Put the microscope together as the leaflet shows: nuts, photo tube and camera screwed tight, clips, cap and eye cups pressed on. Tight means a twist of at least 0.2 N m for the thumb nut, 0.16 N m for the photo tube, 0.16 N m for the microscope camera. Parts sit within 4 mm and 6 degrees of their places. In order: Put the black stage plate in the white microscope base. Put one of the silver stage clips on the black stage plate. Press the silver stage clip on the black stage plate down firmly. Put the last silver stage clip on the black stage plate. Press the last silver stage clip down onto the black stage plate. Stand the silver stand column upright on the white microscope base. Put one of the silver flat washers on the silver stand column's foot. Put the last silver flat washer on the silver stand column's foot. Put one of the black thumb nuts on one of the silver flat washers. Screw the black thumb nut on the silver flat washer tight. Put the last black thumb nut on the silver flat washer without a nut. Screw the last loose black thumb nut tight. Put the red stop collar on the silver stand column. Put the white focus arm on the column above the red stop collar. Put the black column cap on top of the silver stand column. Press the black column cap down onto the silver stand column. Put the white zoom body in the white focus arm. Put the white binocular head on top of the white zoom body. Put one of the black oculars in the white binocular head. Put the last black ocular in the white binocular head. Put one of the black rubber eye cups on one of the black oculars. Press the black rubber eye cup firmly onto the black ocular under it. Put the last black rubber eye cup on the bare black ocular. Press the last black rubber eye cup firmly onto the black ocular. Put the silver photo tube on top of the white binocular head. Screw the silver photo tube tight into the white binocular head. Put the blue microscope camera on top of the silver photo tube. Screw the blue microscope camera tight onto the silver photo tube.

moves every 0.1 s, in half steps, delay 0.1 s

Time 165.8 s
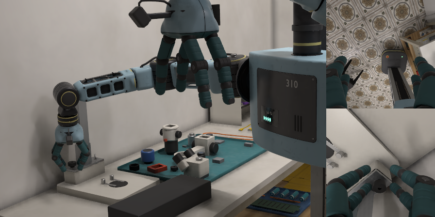C512 R426621635496599514402500478032t518476631i519524631m481524631r481476631e502557647 L510535443500600500454500589112t519566631i519434631m481434631r481566631e578514442

hold
hold
R506496499498504501500t500505500i500495500m500494500r500506500
R506496499498508501500t500502499i500496499m500496499r500504499
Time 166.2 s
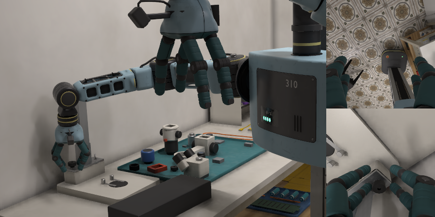C512 R426621635497599514403500476032t518476631i519524631m481524631r481476631e502557647 L509535443500600500454500589112t519566631i519434631m481434631r481566631e578514442

R504496500498514501500t500511496i500482494m500482494r500517494
R500498500500526500500t500519492i500470486m500470486r500530486e490494494
R493498499500558500500t500524489i500465479m500463478r500537478
R487496500501594502500t500516492i500476485
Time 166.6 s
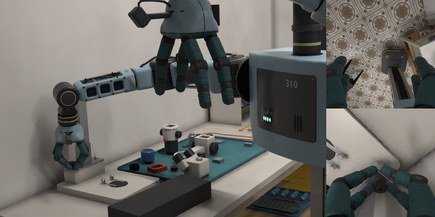C512 R426621635498599513401500487000t518491626i519503624m481518630r481482630e502556647 L509535443500600500454500589112t519566631i519434631m481434631r481566631e578514442

R483496502501620502500t500512494i500483489
R480496505501630502500i500484490
R483496511500634500500
R487496513501626502500
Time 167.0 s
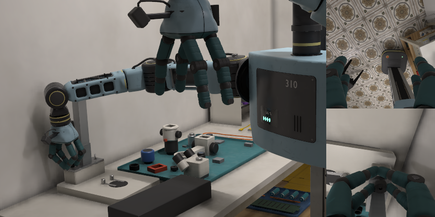C512 R423621636507599511414500551000t518492626i519502623m481517630r481483630e496557641 L509535443500600500454500589112t519566631i519434631m481434631r481566631e578514442

R491496509503590501500
R497496504503548501500
hold
hold
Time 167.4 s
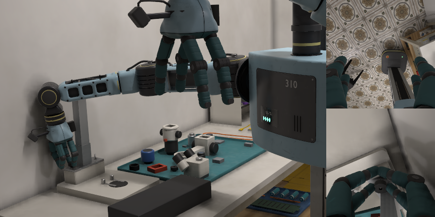C512 R422621638511599507448500585000t518492626i519502624m481517630r481483630e492558635 L509535443500600500454500589112t519566631i519434631m481434631r481566631e578514442

hold
hold
R501498497500494500500t500511495i500484490m500466480r500534480
R503498496500482500500t500505499i500493497m500475488r500525488
R507498492500446500500t500493504i500510505m500494498r500507498
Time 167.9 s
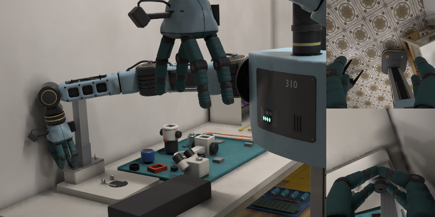C512 R422621638511599507448499585000t518491626i519502624m481517630r481483630e492558635 L509535443500600500454500589112t519566631i519434631m481434631r481566631e578514442

R512498487500406500500t500485505i500521507m500506501r500494501e518488527
R518498487500376500500i500521506m500507501r500493501
R523498488500364500500m500507501r500494501
R528498493499360498500m500504501r500496501
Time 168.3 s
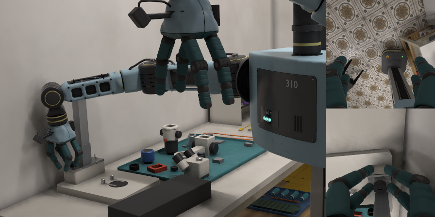C512 R422621636507599512417499556022t518479631i519517630m481521630r481478631e495557639 L509535443500600500454500589112t519566631i519434631m481434631r481566631e578514442

R527498495499368498500r500499500
R521498496499406498500
R513498498500450500500r500501500
Rm500499500
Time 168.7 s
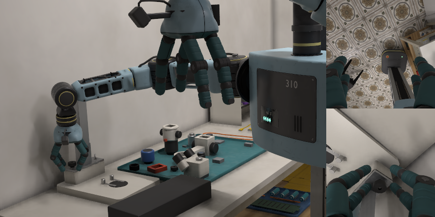C512 R426621635497599513401499485031t518476631i519524631m481525631r481475631e501556647 L510535443500600500454500589112t519566631i519434631m481434631r481566631e578514442

hold
R502498499
hold
Rt500505500i500490500m500495500r500510500
R501498502500502500500r500505500
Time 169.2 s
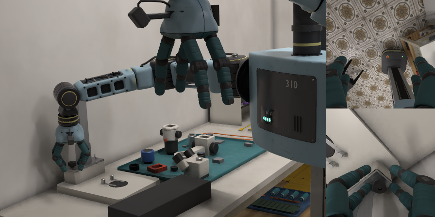C512 R426621635497599513403500478031t518476631i519524631m481524631r481476631e502556647 L509535443500600500454500589112t519566631i519434631m481434631r481566631e578514442

R501498502500506500500t500505500i500495500m500495500r500505500
R498498501500514500500t500505500i500496500m500495500r500500499
R493498499500538500500t500505500i500498500m500495500
R487496500500576500500t500502499i500496499m500495499r500506498
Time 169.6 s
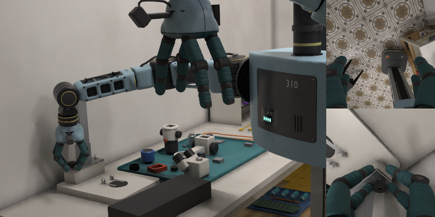C512 R426621635497599513402500481018t518482631i519516631m481519631r481479632e502556647 L510535443500600500454500589112t519566631i519434631m481434631r481566631e578514442

R483496502500608500500t500507496i500487494m500486494r500518494
R480496505500626500500t500513494i500478489m500477489r500528489
R481498507500632500500t500513494i500479489m500476488r500529487e458504447
R483498511501634502500m500476488r500529487e459500449
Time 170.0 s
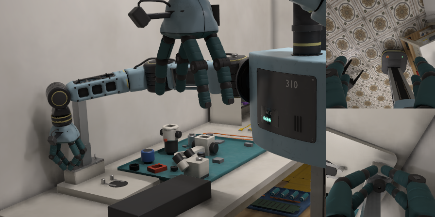C512 R424621636505599512405501533000t518491628i519504627m481515630r481480631e497557641 L509535443500600500454500589112t519566631i519434631m481434631r481566631e578514442

R486498512501612502500t500507497i500489494m500478489r500527488e471504456
R492496506501570502500t500506498i500490495m500479490r500526489e479502472
Ri500491495m500480490r500525489
Rt500505498i500492496m500481491r500524490
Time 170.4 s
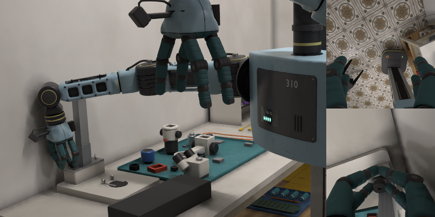C512 R422621638512599506445501584000t518491628i519503626m481515630r481481631e491558634 L510535443500600500454500589112t519566631i519434631m481434631r481566631e578514442

Ri500493496m500482491r500523490
Rt500504498i500494497m500483492r500522491
Rt500503498r500521491
R499496494503492501500t500499500i500501500m500489495r500515494
R499496489504478503500t500491502i500512503m500500499r500504498
